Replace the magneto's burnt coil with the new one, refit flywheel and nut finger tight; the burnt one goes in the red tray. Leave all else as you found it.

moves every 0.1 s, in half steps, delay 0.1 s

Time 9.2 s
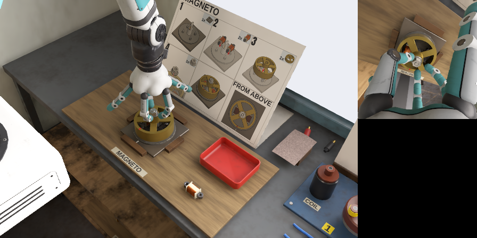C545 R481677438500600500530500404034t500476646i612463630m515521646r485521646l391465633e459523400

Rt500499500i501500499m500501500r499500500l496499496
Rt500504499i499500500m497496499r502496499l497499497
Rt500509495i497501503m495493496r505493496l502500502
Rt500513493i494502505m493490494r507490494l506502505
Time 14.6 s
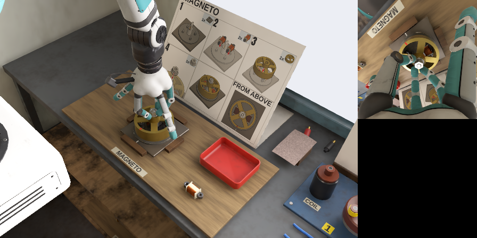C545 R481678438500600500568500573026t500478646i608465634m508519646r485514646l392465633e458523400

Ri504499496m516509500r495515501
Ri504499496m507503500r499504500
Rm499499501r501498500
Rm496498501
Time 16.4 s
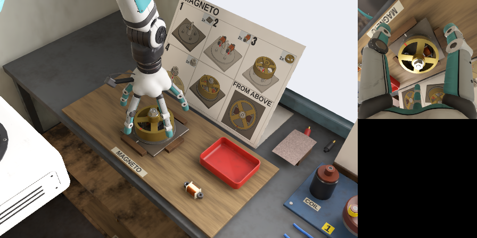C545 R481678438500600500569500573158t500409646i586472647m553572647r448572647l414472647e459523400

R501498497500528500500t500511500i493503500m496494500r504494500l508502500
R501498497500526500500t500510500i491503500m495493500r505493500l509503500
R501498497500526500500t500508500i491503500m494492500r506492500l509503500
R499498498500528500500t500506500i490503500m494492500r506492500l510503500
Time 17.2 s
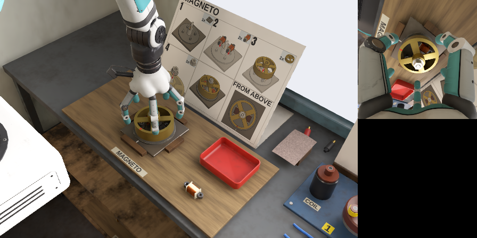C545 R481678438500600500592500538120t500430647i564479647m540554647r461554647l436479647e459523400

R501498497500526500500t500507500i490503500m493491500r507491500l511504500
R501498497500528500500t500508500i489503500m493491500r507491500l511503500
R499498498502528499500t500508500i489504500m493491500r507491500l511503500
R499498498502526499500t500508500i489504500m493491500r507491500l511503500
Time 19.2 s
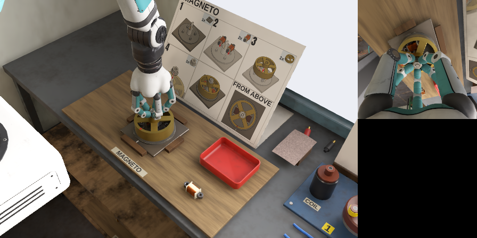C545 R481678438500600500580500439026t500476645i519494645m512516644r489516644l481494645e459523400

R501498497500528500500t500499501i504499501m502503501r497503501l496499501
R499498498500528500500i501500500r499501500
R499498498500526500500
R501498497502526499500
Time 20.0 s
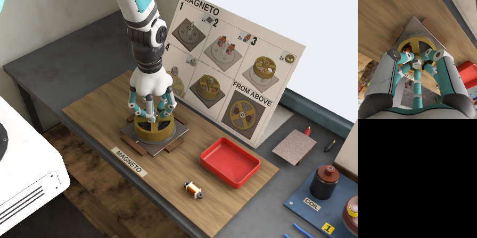C545 R481678438500600500548500412035t500474647i525492647m515521647r485521646l475492647e459523400

R499498498500528500500
R501498497500526500500
R501498497500516500500
hold
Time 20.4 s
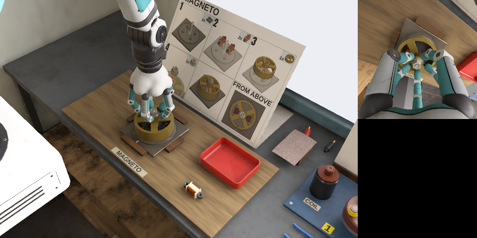C545 R481678438500600500530500405035t500474647i525492647m515521647r485521646l475492647e459523400

hold
Rt500502500i498501500m499499500r501499500l502500500
Rt500505500i495502500m497496500r503496500l505501500
Rt500505500
Rt500505500i495501500m497496500r503496500l505502500
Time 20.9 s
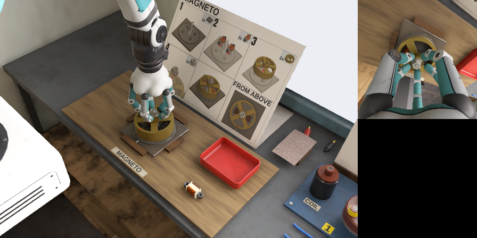C545 R481678438500600500529500404030t500478647i522493647m513519647r486519647l478493647e459523400

Rt500505500i495501500m497496500r503496500l505502500
Rt500505500i495501500m497496500r503496500l505502500
Rt500506500i494502500m497496500r503496500l505502500
Rt500500499i494502500m497495500r500499500l501500500
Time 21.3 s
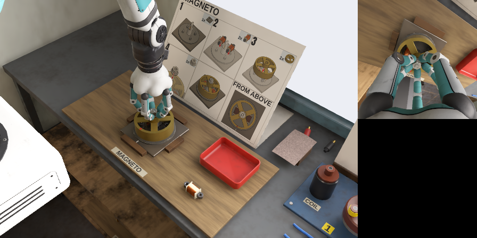C545 R481678438500600500529500404020t500482647i517494647m510514647r489515647l482494648e459523400

Rt500504497i495502497m498496497r503496497l506501497
R500500496t500509495i489504493m494491493r507490494l513504493
Rt500514493i483506488m490486489r511485489l519506488
Rt500514492i481507487m488484488r512484488l521507487
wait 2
R500498496500478500500
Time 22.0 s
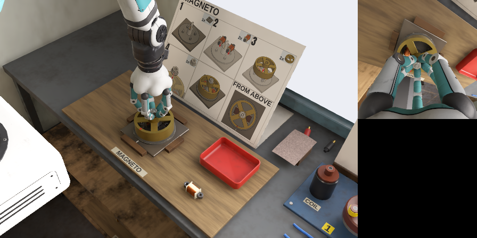C545 R481678438500600500529500404018t500484647i516494647m510514647r489515647l482494648e459523400

R498498496500456500500
R498498496502448499500
R500498496502446499500
R500498496500446500500
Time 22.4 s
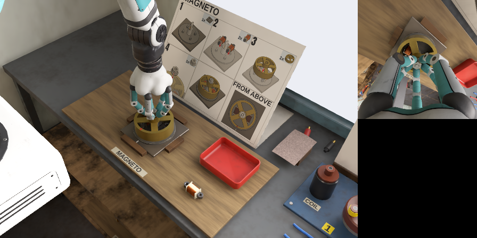C545 R481678438500600500556500417018t500484646i518498647m507516647r487512647l483491647e459523400

R501498497500448500500
R501498497500446500500
R500498496500446500500i479500488r517488489l517514488
R500498496501446502500m495480489
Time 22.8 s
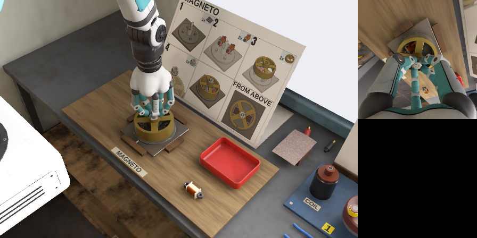C545 R481678438500600500583500445019t500485646i519502647m503518646r483509646l486486647e458523400

R500498496501444502500
R500498496500444500500
R500498496500446500500
R502498495500446500500
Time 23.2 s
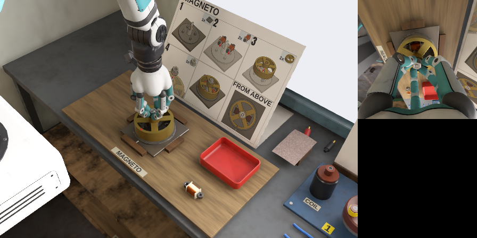C545 R481678438500600500598500481019t500484646i515504644m499517645r482508646l488487646e459523400

R502498495502446499500
R501498497502446499500
R500498500500450500500i483496492r514493492l514508491
R500498500500468500500
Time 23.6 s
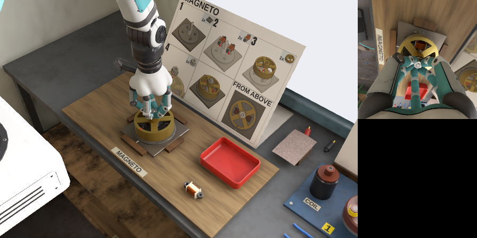C545 R481678438500600500598500520014t500485646i515506644m498516644r487505644l489491645e459523400

Rt500513493i483494492m501486493r510495494l514507491
R500498500
hold
Rt500510495i488498494m501490496r507496496l511505493
Rt500503499i496498499m500496499r503499499l504502498
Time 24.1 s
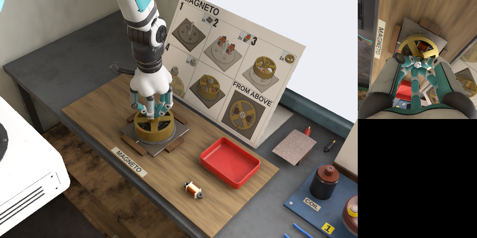C545 R481677438500600500596500529015t500483646i515507644m498515643r486505644l488490645e459523400

Rt500499500i500499500m501500500r500501500l499500500
Ri501499500m501500500
Rt500499500i501499500m501500500r500501500l499500500
Ri501499500m501501500
Rt500497499i503498500m502502499r499503499l497499499
Rt500493499i507494501m509506501r498510501l492499500
Rt500492500i507490502m512505502r496513502l489501501
Rt500495501i506490503m511503503r499511503l492502502
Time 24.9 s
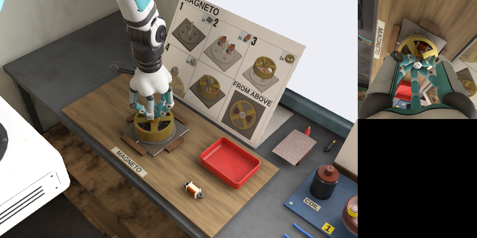C545 R481678438500600500596500529024t500478646i520503644m504519644r485511644l482489645e459523400

Ri503492502m508501502
hold
Ri501497500r501502500l499501500
Rm502500501r501501500
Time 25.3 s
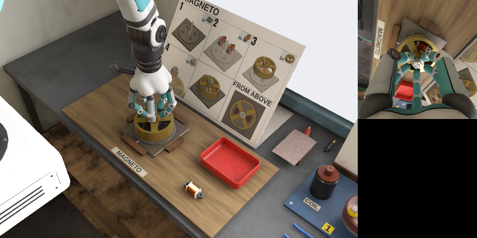C545 R481678438500600500596500529035t500474647i524493646m514520646r485520646l476492646e459523400

hold
R501498497500496500500
R499498498500478500500
R499498498500460500500
R499498498501452502500
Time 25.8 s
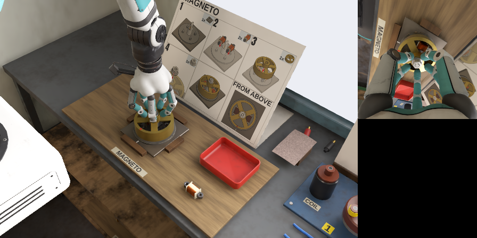C545 R481678438500600500592500540035t500474647i524492646m515521647r485520646l476492646e458523400

R501498497501452502500
R501498497500452500500
R501498497500454500500
R499498498500472500500
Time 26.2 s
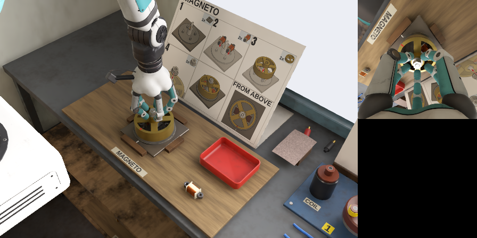C545 R481678438500600500571500570035t500474647i524492646m515521647r485520646l476492646e459523400

hold
hold
hold
Rt500504500i498501500m497497500r502498500l503501500
Rt500505500i496501500m496496500r503497500l504502500
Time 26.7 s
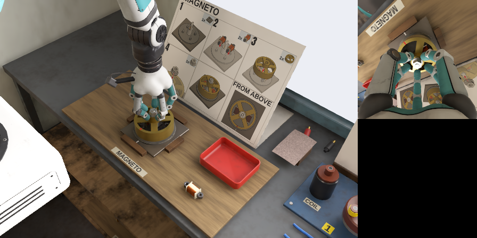C545 R481678438500600500566500575034t500475647i524492646m515520647r485520646l476492646e459523400

Rt500505500m496495500r503497500l504502500
Rt500505500i496501500m497495500r502496500l505502500
Rt500505500i496501500m497495499r502496500l505501500
Rt500505500i496501500m496495499r502496500l505501500
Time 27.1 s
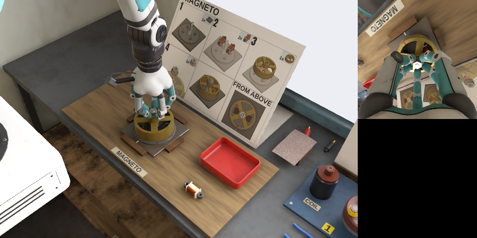C545 R481678438500600500566500575022t500481647i519494646m511515647r488516647l482494647e459523400

Rt500500499i496501500m499499499r503496500l505501500
Rt500500499i496501500r503496500l501500500
Ri495502500r501500500
Rt500507498i494502497m495493496r504495496l508503496
Rt500512495i488504493m491488493r508489492l515505492
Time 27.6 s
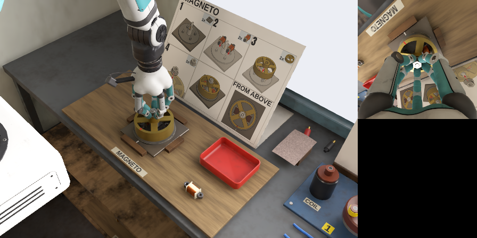C545 R481677438500600500566500575020t500481647i516495647m510514646r490514648l483494647e459523400

Rt500513493i485504490m490487491r510487490l517506490
Rt500513493i484504490m490486490r509487491l517505490
Rt500511494i486503492m491487492r508489493l515504492
Rt500510495i488502493m492488493r506491494l513503493
Rt500511494i486503492m491487492r507490493l515504492
R501500497t500510494i488502492m492488492r506491494l513503492
R501500497500506500500
R501500497500518500500t500512494i486503492m491487491r507490493l514504492
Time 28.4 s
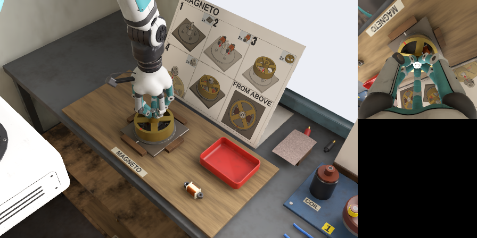C545 R481677438500600500566500575015t500483646i516495646m509512646r492512646l486495646e459523400

R501500497500526500500t500513493i484504491m490486490r508489492l516504491
R501500497500528500500t500514492i484504490m488486489r508488492l517503490
R499500498500528500500i484505490
R499498498500530500500r506487492l518501490
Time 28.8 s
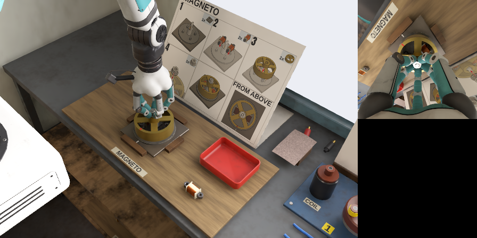C545 R481678438500600500579500562015t500483646i515494646m511510646r493513645l485497646e459523400

R499498498500530500500
R501498497500530500500i486508491m485488489r505486492l519498490
R500498496500522500500
Ri486511491m484490489r504486492l520495490
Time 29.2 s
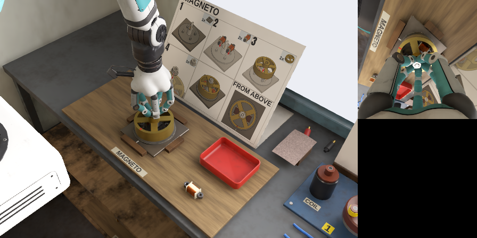C545 R481678438500600500590500543014t500484646i514492645m511509646r494513645l484499646e459523400

R498498496500504500500i487511491r503485492l520493490
hold
Ri487511491m483490489r502485492l521491490
Rt500507497i493506496m492494495r501492497l510499496
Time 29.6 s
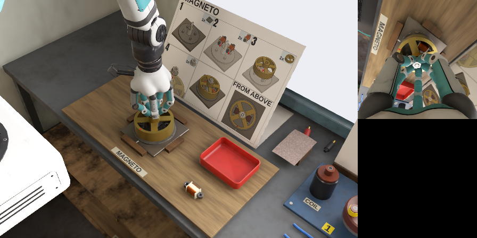C545 R481677438500600500591500541015t500483647i515494646m511510646r494514646l484499647e459523400

Rt500501500i500499500m500499500r501500500l500501500
Rt500499500m501500500r500501500l499500500
Ri501499500m500501500r499500500
R501500497t500499499m500501499r499500499l500498499
Rt500499500i501499500r498500500l499498500
Rt500495500i505498500m503505500r496504500l495497500
Rt500492500i509498500m504510500r492506500l491493500
Rt500494500i508499500m503509501l491492500
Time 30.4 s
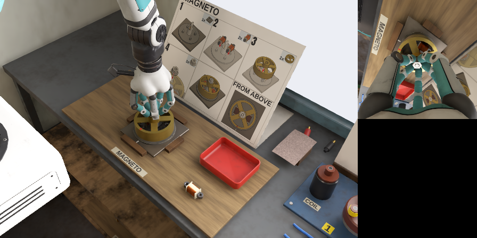C545 R481678438500600499591500541023t500479646i518491646m513513646r491517646l480497646e459523400

Ri504501501r495503501l496496501
Rm500502501
Rl501500500
hold
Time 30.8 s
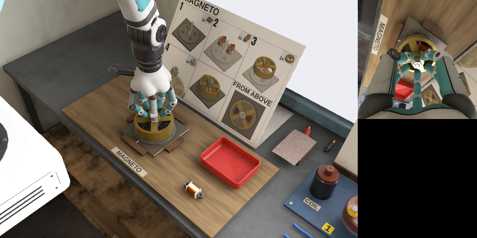C545 R481678438500600499591500541035t500474646i524492647m515521647r485521647l475492647e459523400

Rl501500500
hold
Ri501500500
hold
R499498498500520500500
R499498498502556499500
R500498496502580499500
R500498496500588500500
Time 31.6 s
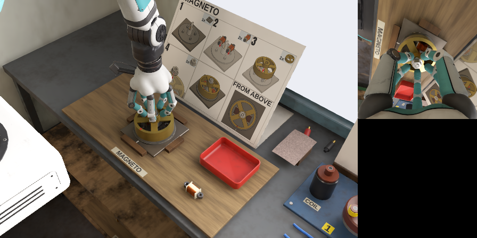C545 R481678438500600500599500514035t500474646i525492647m515521647r485521647l475492647e458523400

R500500496501590502500
R499500498500590500500
R501500497500590500500
R499498498500590500500
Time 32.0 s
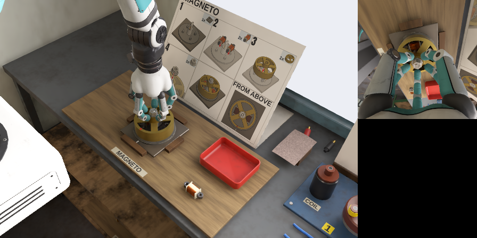C545 R481678438500600500586500449035t500474646i525492647m515521647r485521647l475492647e459523400

R500498496500590500500
R500498496502588499500
R501498497502568499500
R499498498500534500500
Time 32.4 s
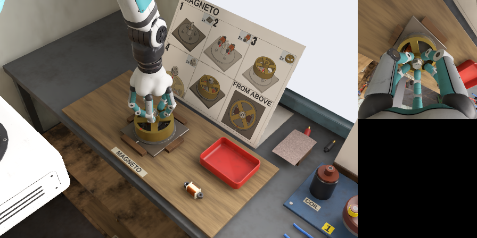C545 R481678438500600500537500407035t500474646i525492647m515521647r485521647l475492647e459523400

hold
hold
hold
Rt500503500i497501500m498497500r502497500l504501500
Rt500505500i495502500m497496500r503496500l505502500
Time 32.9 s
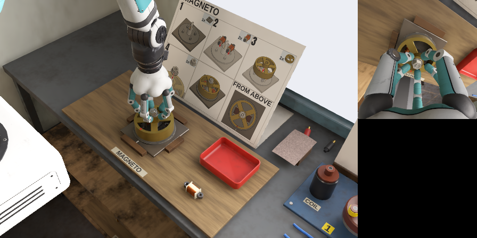C545 R481678438500600500529500404034t500475646i524492647m515520647r485520647l476492647e459523400

Rm497496500r503496500l505502500
Rt500505500i495502500m497496500r503496500l505502500
Rt500505500i495502500m497496500r503496500l505502500
Rt500505500i495502500m496496500r503495500l506502500
